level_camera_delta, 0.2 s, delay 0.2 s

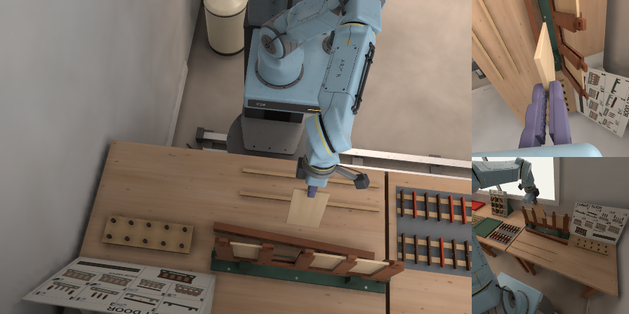R 150 891 318, -4 97 -24, -15 -24 -96, 5. Base. Camera 1287, -2 91 41, 100 2 0

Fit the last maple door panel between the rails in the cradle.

R465458462517497498495 B500500500
